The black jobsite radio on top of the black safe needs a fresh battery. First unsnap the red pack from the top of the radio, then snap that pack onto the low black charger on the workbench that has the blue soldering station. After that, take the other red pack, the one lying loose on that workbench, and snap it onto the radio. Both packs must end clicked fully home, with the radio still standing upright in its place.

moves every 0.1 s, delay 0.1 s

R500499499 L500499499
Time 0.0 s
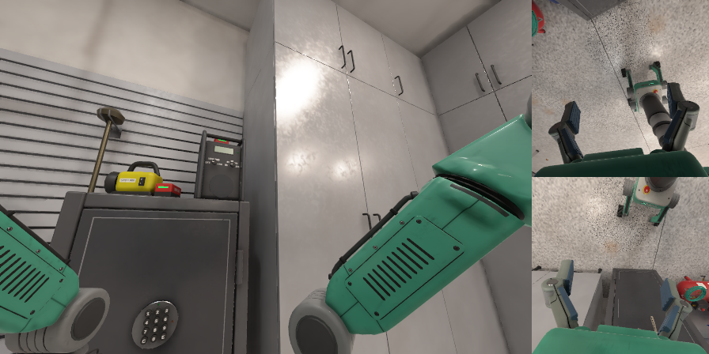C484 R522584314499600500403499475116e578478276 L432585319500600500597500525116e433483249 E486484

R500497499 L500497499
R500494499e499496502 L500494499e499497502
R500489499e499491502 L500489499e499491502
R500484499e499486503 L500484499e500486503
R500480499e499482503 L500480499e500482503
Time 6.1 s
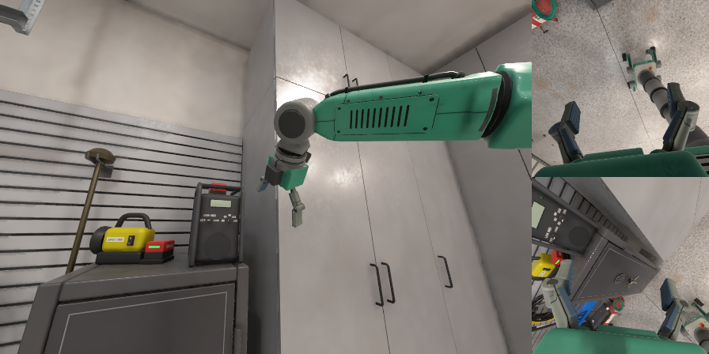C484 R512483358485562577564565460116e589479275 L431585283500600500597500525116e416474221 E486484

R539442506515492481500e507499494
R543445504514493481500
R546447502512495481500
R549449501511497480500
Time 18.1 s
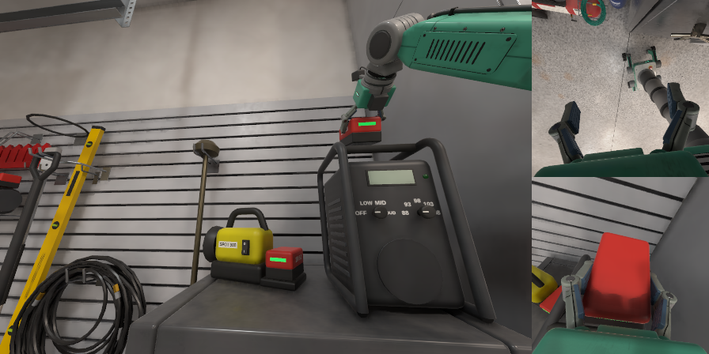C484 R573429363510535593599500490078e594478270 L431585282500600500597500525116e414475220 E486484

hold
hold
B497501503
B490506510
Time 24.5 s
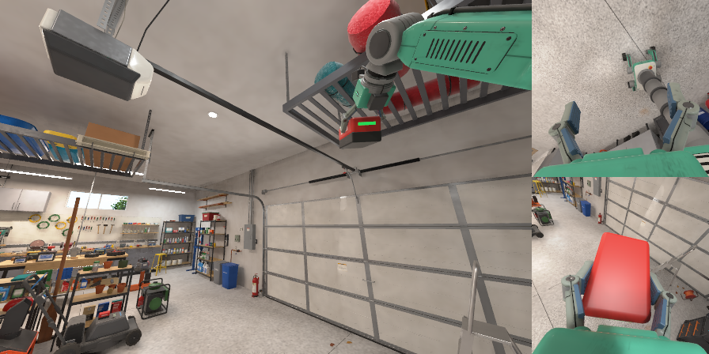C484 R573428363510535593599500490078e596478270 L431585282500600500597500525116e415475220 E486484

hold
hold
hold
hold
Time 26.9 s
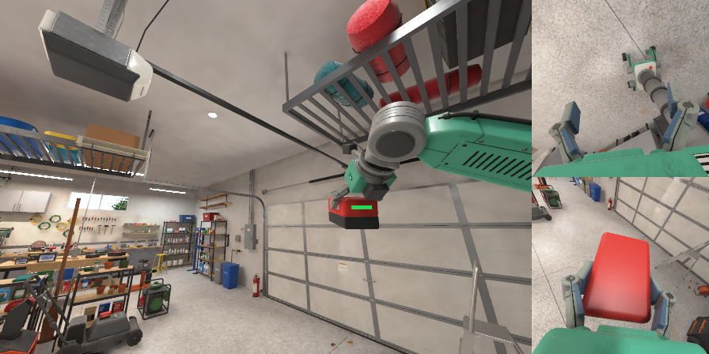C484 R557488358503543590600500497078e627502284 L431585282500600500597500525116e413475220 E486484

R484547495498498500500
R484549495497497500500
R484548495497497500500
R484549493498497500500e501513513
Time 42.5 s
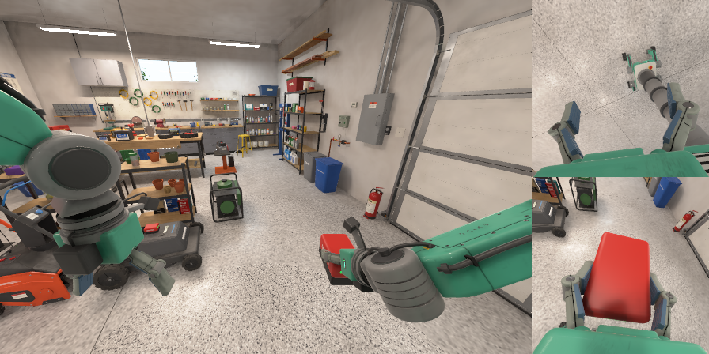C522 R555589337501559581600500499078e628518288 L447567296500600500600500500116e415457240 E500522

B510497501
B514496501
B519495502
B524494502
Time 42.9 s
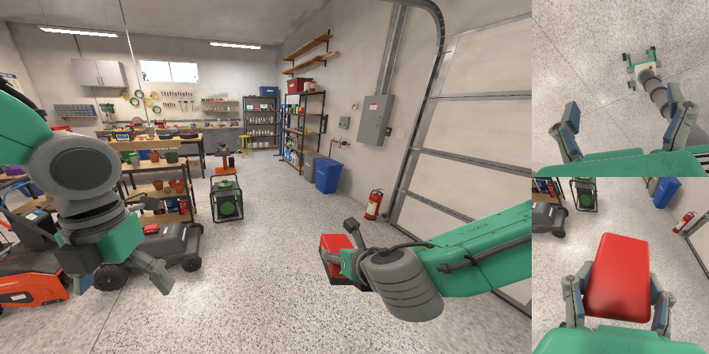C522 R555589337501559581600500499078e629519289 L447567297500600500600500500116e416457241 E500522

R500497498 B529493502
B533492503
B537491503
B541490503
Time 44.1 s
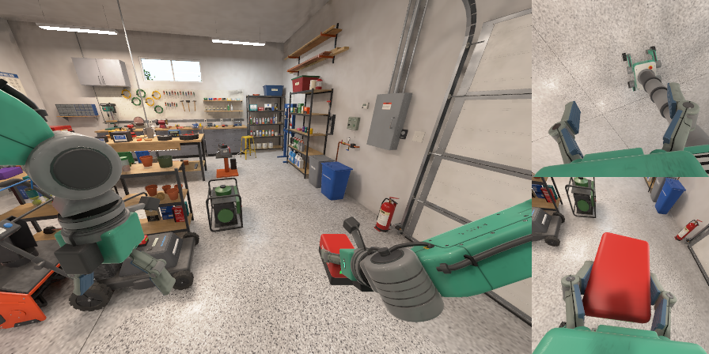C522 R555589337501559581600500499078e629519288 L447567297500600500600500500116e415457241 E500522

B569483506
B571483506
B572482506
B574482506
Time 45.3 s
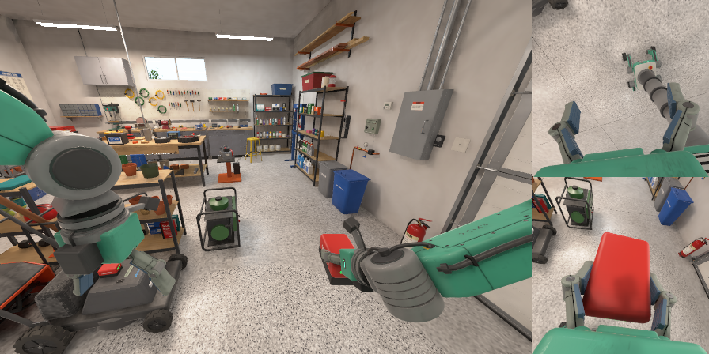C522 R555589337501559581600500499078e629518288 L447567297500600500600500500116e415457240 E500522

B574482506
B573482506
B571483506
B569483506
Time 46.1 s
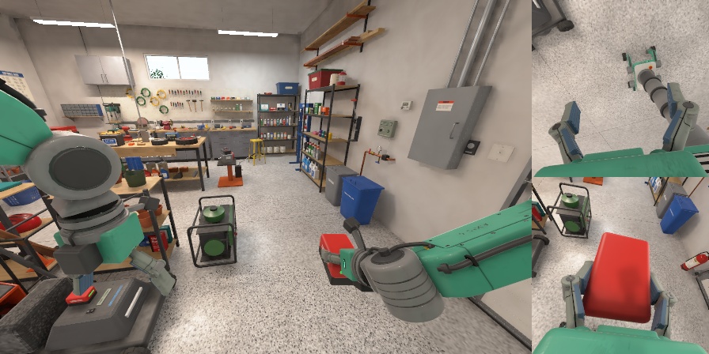C522 R555589337501559581600500499078e628518288 L447567296500600500600500500116e415457240 E500522

B556486505
B552487505
B548488504
B544489503
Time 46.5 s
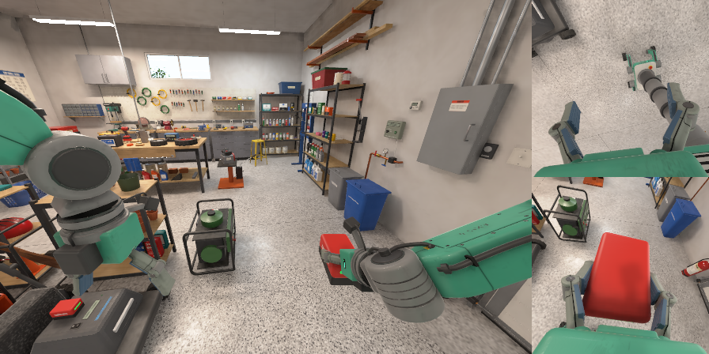C522 R555589337501559581600500499078e628518288 L447567296500600500600500500116e415457240 E500522

B541490503
B537491503
B533492503
B528493503
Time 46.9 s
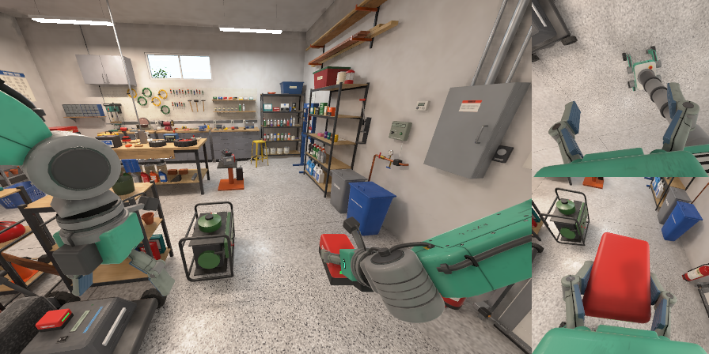C522 R554589337501559581600500499078e628518288 L447567296500600500600500500116e415457240 E500522

B524494502
B519495501
B515496501
B510498501
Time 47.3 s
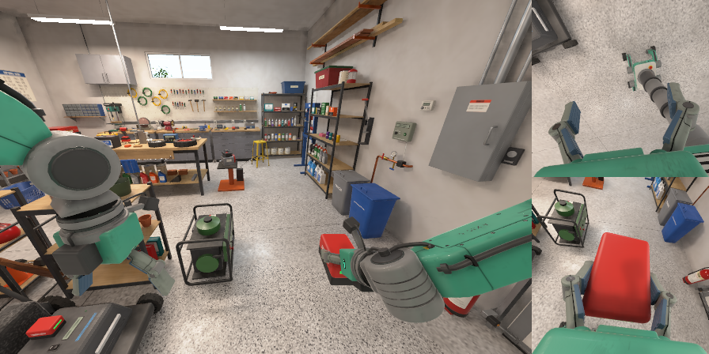C522 R554589337501559581600500499078e628518288 L447567296500600500600500500116e415457240 E500522

B505499501
B502499500
B504498500
B509497501
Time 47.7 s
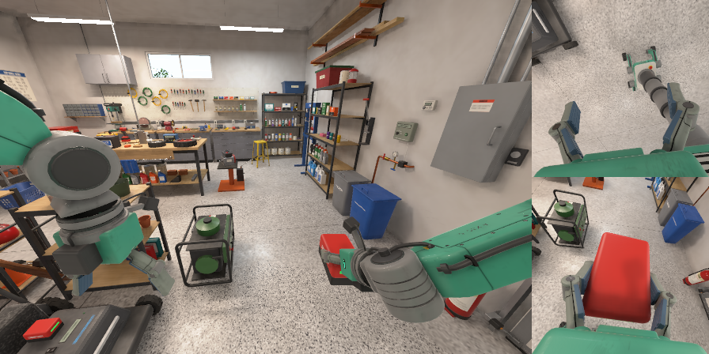C522 R554589337501559581600500499078e628518288 L447567296500600500600500500116e415457240 E500522

B514496501
B518494502
B522492502
B527491503
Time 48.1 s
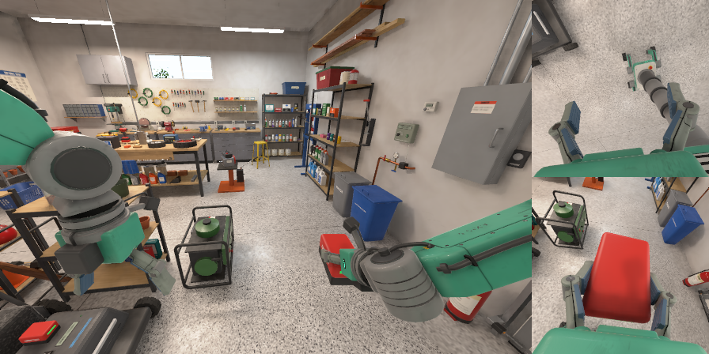C522 R555589337501559581600500499078e629519289 L447567297500600500600500500116e416457241 E500522

B532489503
B537488503
B541486504
B545486504
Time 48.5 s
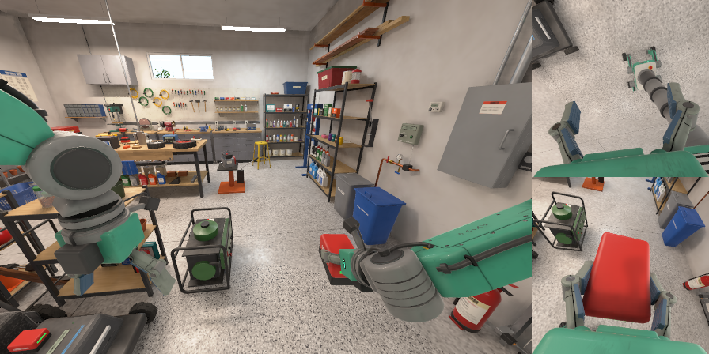C522 R555589337501559581600500499078e629519289 L447567297500600500600500500116e416457241 E500522

B548484504
B552483505
B555481506
B558481506
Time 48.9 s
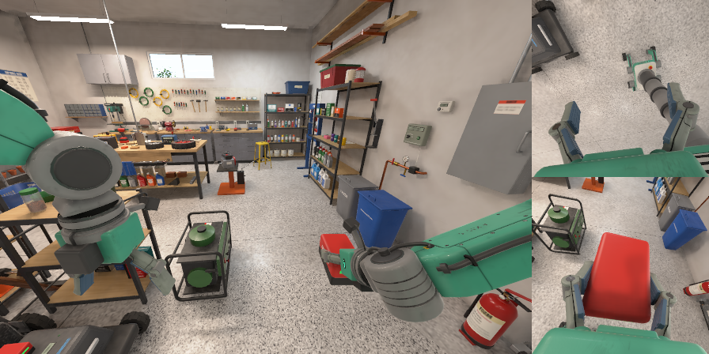C522 R555589337501559581600500499078e629519289 L447567297500600500600500500116e416457241 E500522

B561480505
B565479506
B566478506
B569477506
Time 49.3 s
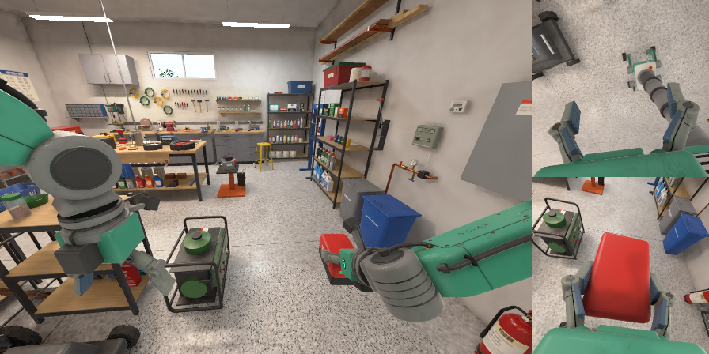C522 R555589337501559581600500499078e629519289 L447567297500600500600500500116e415457241 E500522

B571476506
B572476507
B573476507
B574476507
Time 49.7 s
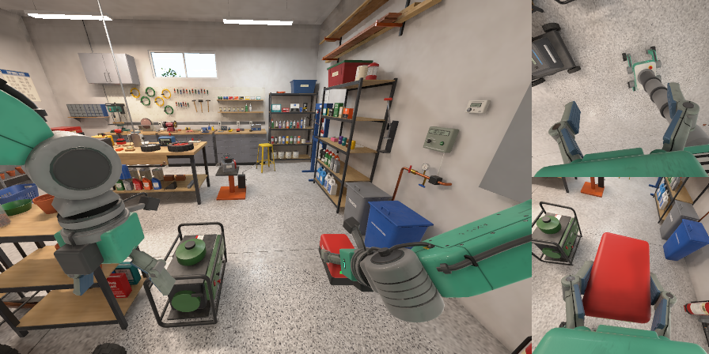C522 R555589337501559581600500499078e629519288 L447567297500600500600500500116e415457240 E500522

B575476507
B575475507
B575475507
B575475507
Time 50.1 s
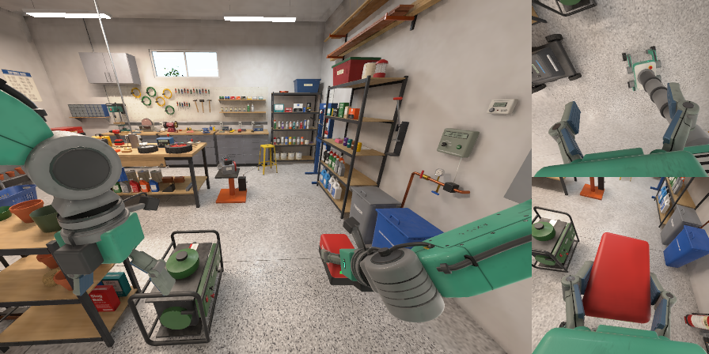C522 R555589337501559581600500499078e629519288 L447567297500600500600500500116e415457240 E500522

B574476507
B573476507
B572476507
B570477506
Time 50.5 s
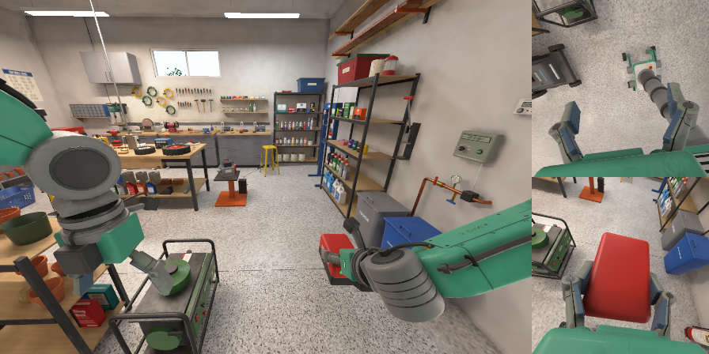C522 R555589337501559581600500499078e628518288 L447567296500600500600500500116e415457240 E500522

B568477506
B567478506
B564479506
B561480506
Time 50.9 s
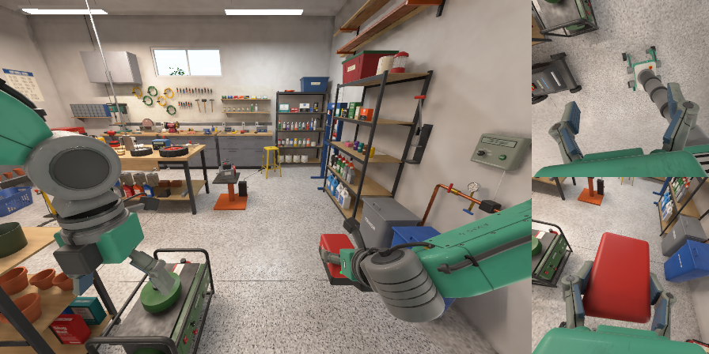C522 R555589337501559581600500499078e629518288 L447567296500600500600500500116e415457240 E500522

B559480506
B556481505
B552483505
B548484504
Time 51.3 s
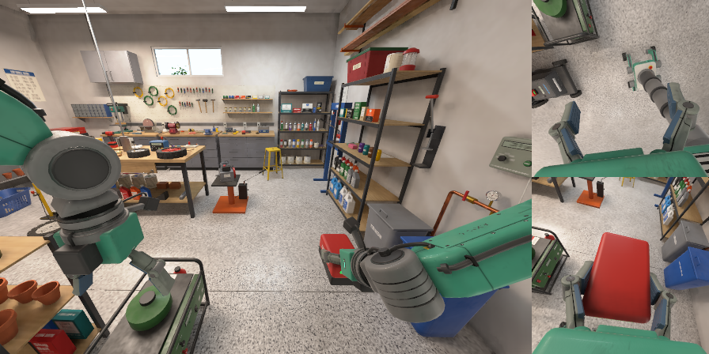C522 R555589337501559581600500499078e629518288 L447567296500600500600500500116e415457240 E500522

B545485504
B540487504
B536488504
B532489503
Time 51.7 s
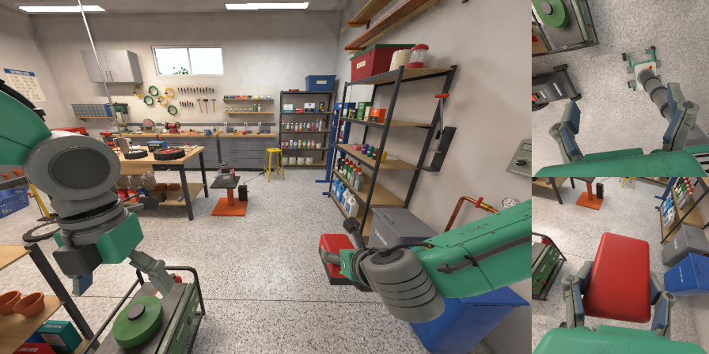C522 R554589337501559581600500499078e628518288 L447567296500600500600500500116e415457240 E500522

B528491502
B523493502
B518494502
B514495501
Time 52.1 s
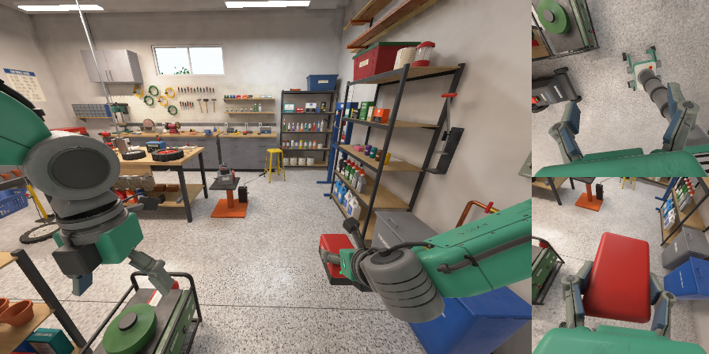C522 R554589337501559581600500499078e628518289 L447567296500600500600500500116e415457241 E500522

B509497501
hold
B502499500
B504499500
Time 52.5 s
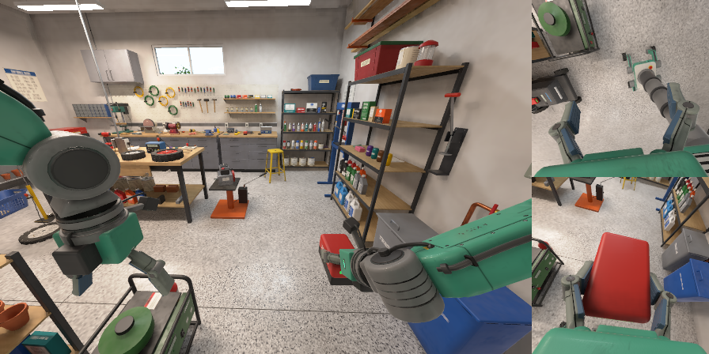C522 R554589337501559581600500499078e628518288 L447567296500600500600500500116e414457240 E500522

B508499500
B511499499
B515498499
B519498500
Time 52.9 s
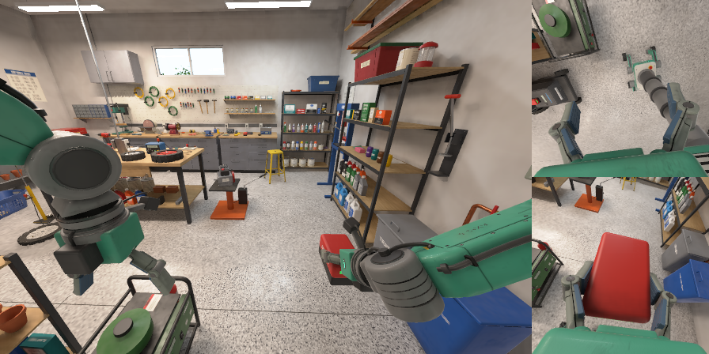C522 R555589337501559581600500499078e629519289 L447567297500600500600500500116e415457241 E500522

B523497500
B526497499
B530497499
B533496499
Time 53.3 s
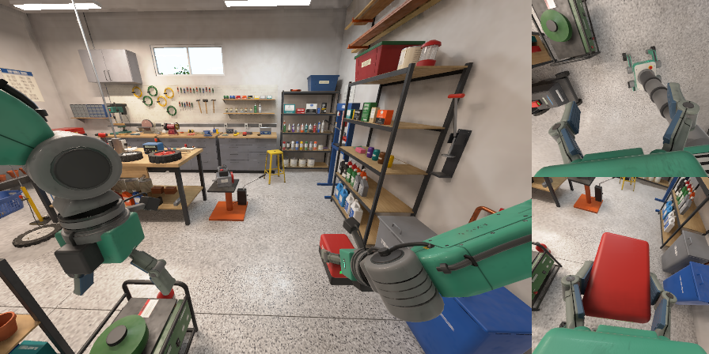C522 R555589337501559581600500499078e629519289 L447567297500600500600500500116e415457241 E500522

B537495499
B540495499
B543495499
B546495499
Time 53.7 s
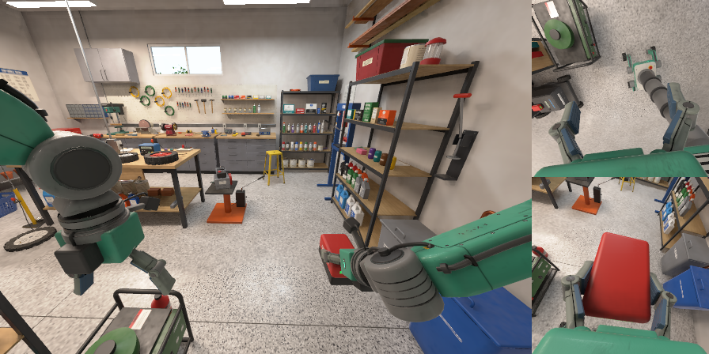C522 R555589337501559581600500499078e629519289 L447567297500600500600500500116e415457241 E500522

B549494498
B552494498
B555493498
B558493499
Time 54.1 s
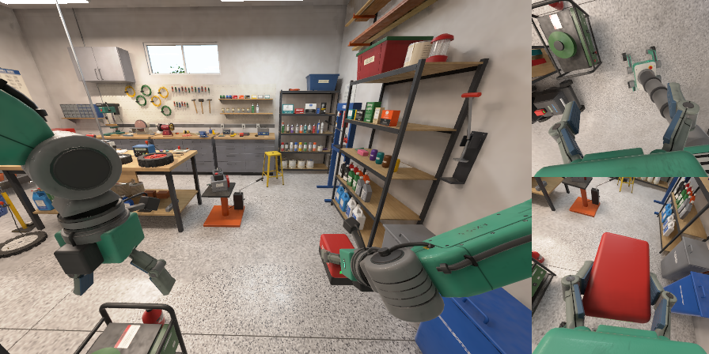C522 R555589337501559581600500499078e629519289 L447567297500600500600500500116e415457241 E500522

B560493499
B562493498
B565492498
B567492498
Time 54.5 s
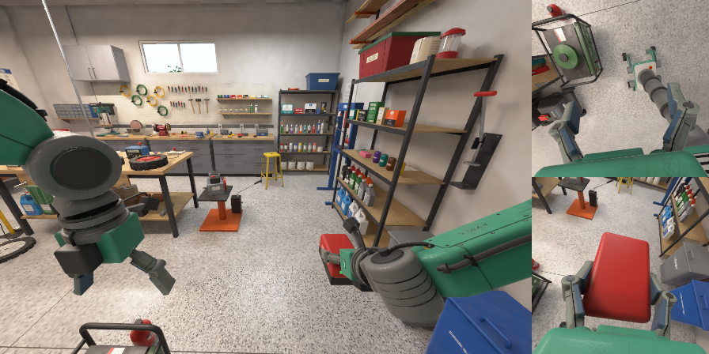C522 R555589337501559581600500499078e629519289 L447567297500600500600500500116e415457241 E500522

B569492498
B571492498
B572491498
B573491498
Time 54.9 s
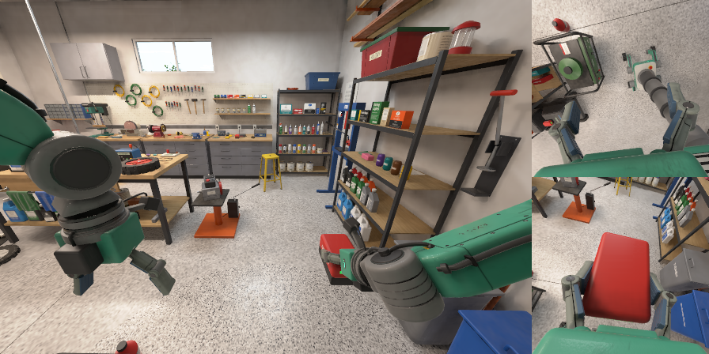C522 R555589337501559581600500499078e629519288 L447567297500600500600500500116e415457241 E500522

B575491498
B576491498
B577490498
B578490497
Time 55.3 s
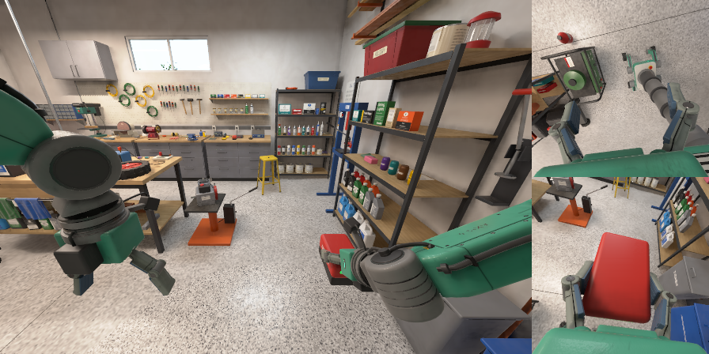C522 R555589337501559581600500499078e629519293 L447567297500600500600500500116e416457245 E500522

B580490497
B579491498
B579491498
B580491498
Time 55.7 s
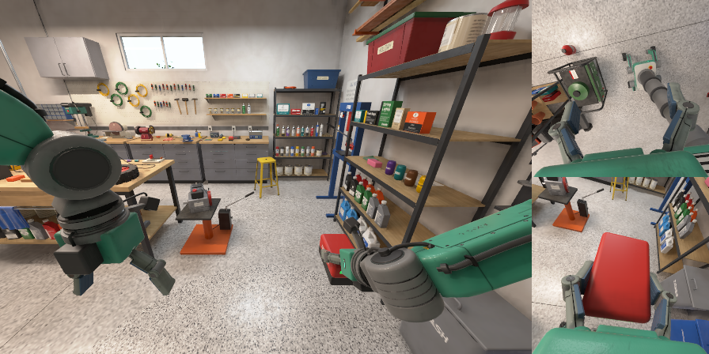C522 R555589337501559581600500499078e629518288 L447567296500600500600500500116e415457240 E500522

B580490498
B580490498
B580490497
B578491497
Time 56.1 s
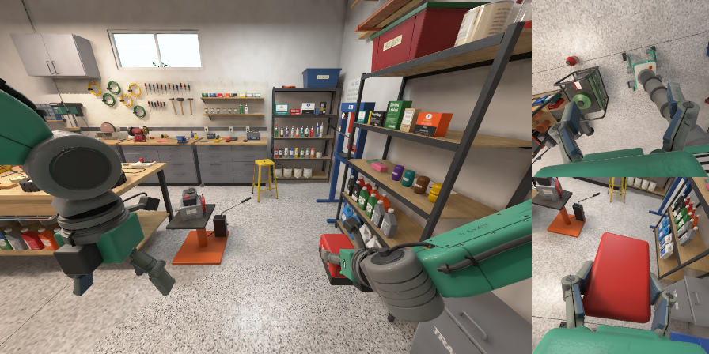C522 R555589337501559581600500499078e630519293 L447567297500600500600500500116e416457245 E500522

B578491498
B577491498
B577490498
B575491498
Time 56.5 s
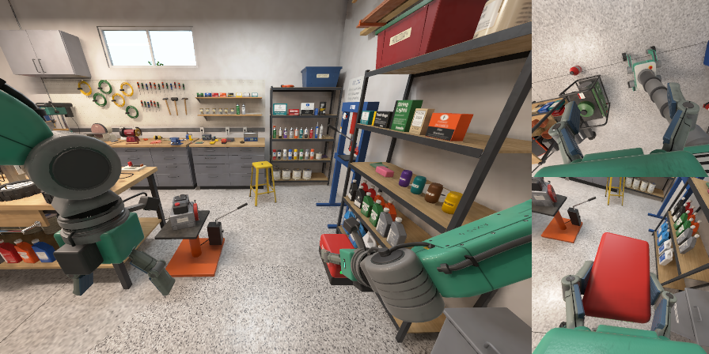C522 R555589337501559581600500499078e629519288 L447567296500600500600500500116e415457240 E500522

B573491498
B572492498
B571491498
B568492498
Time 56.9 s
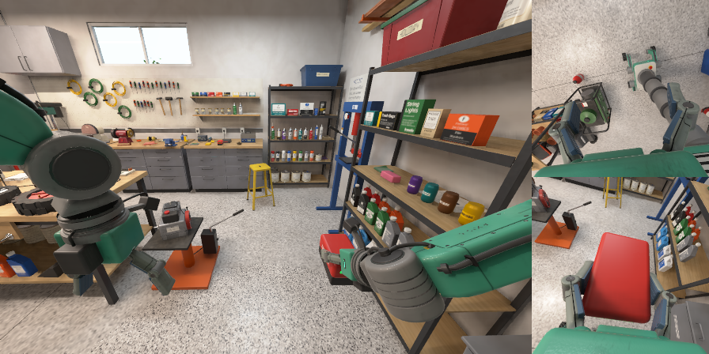C522 R555589337501559581600500499078e629518288 L447567296500600500600500500116e415457240 E500522

B567492498
B565492498
B562492498
B559493498
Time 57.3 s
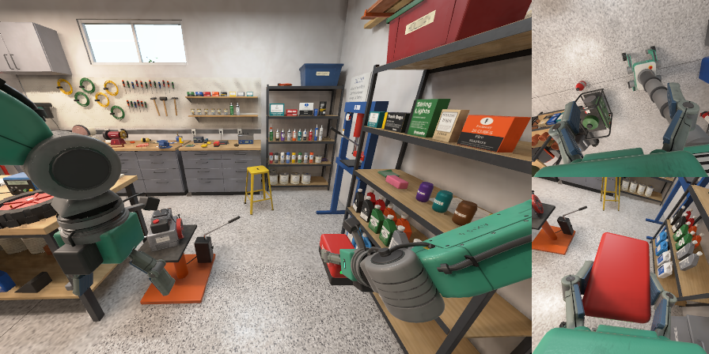C522 R555589337501559581600500499078e629518288 L447567296500600500600500500116e415457240 E500522

B557494498
B555494499
B552494499
B549494499
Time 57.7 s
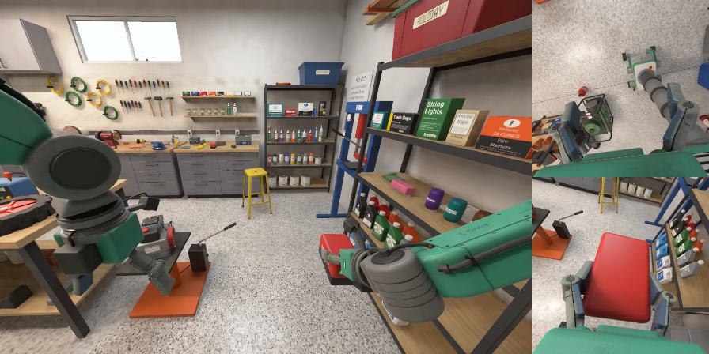C522 R555589337501559581600500499078e629518288 L447567296500600500600500500116e415457240 E500522

B546494498
B542494499
B539495499
B536496499
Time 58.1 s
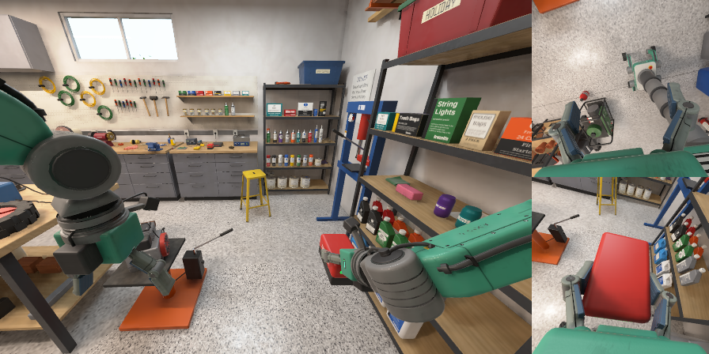C522 R555589337501559581600500499078e629518288 L447567296500600500600500500116e415457240 E500522

B533496499
B529497499
B526497499
B523498499
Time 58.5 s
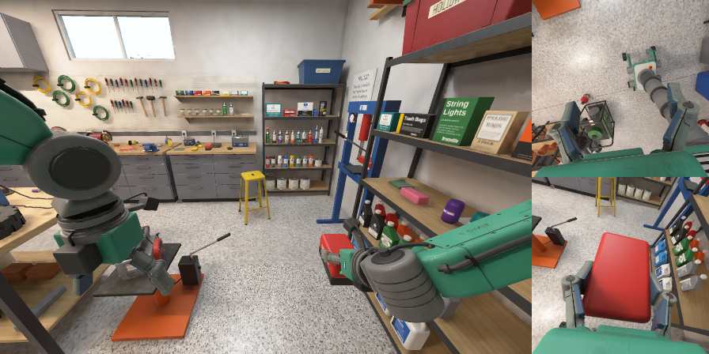C522 R555589337501559581600500499078e629518288 L447567296500600500600500500116e415457240 E500522

B519498500
B515498500
B511498500
B507499499
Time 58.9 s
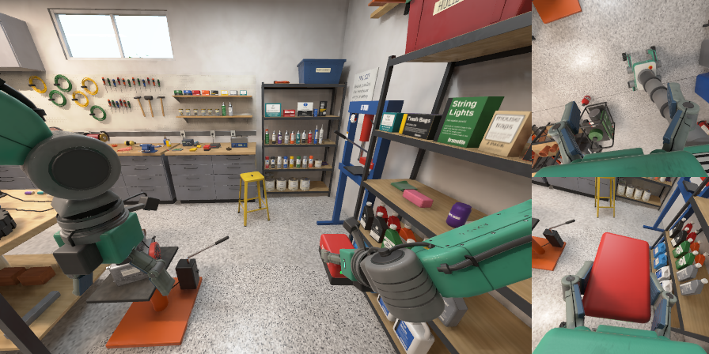C522 R555589337501559581600500499078e629518288 L447567296500600500600500500116e415457240 E500522

B504500500
hold
hold
hold
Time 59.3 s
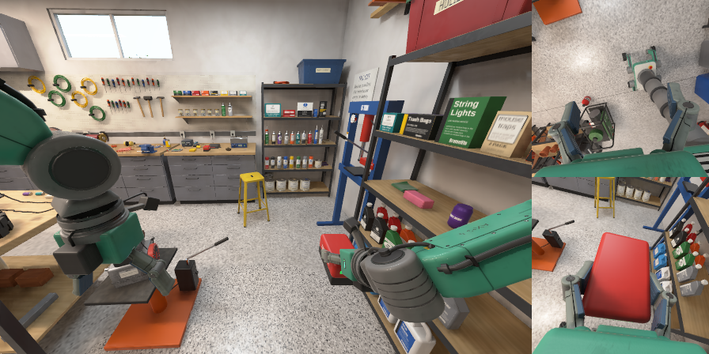C522 R555589337501559581600500499078e628518288 L447567296500600500600500500116e415457240 E500522

hold
hold
hold
B502499500
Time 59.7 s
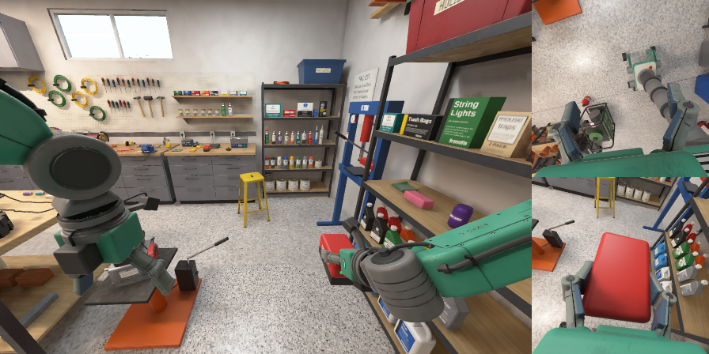C522 R555589337501559581600500499078e629518288 L447567297500600500600500500116e415457240 E500522

B506498501
B511497502
B515496502
B519494503
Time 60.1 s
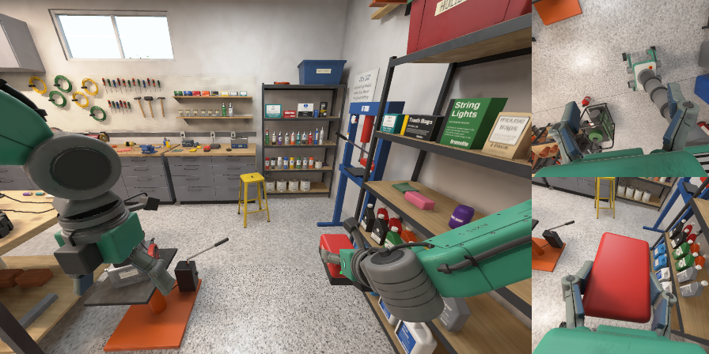C522 R555589337501559581600500499078e629519289 L447567297500600500600500500116e416457241 E500522

B523493504
B527492505
B530491505
B534489505
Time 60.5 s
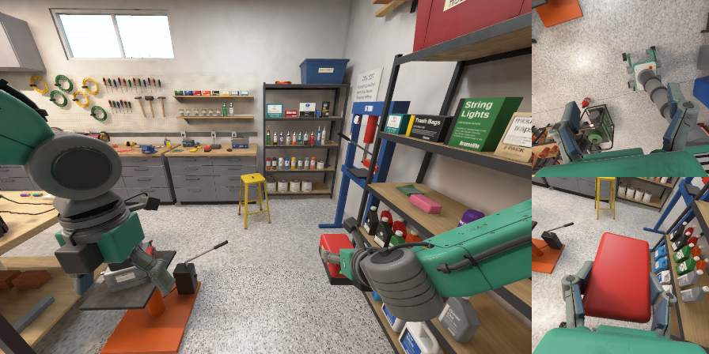C522 R555589337501559581600500499078e629519290 L447567297500600500600500500116e416457242 E500522

B538488506
B542488507
B546487507
B549485508
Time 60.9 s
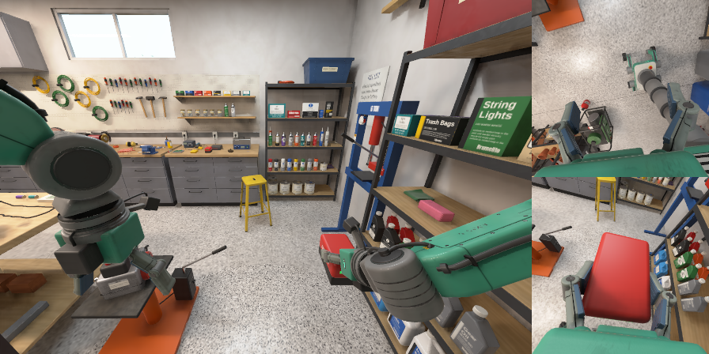C522 R555589337501559581600500499078e629519289 L447567297500600500600500500116e415457241 E500522

B552484509
B555484509
B558483509
B560482509
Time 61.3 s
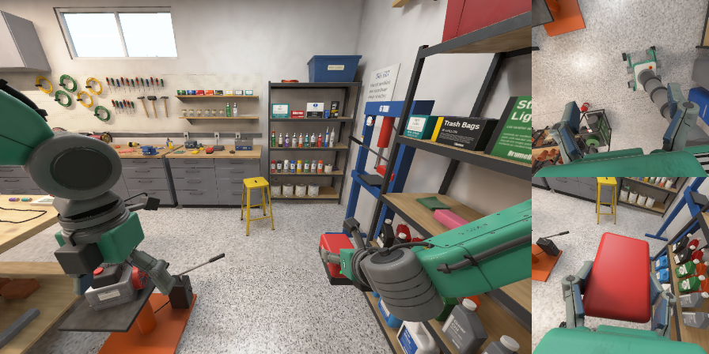C522 R555589337501559581600500499078e629519289 L447567297500600500600500500116e415457241 E500522

B563481510
B565481511
B568480511
B570479511
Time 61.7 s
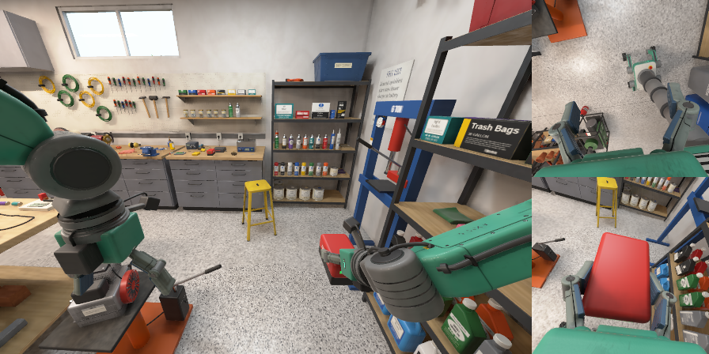C522 R555589337501559581600500499078e629519289 L447567297500600500600500500116e415457241 E500522

B571479511
B572479512
B573479512
B575478512
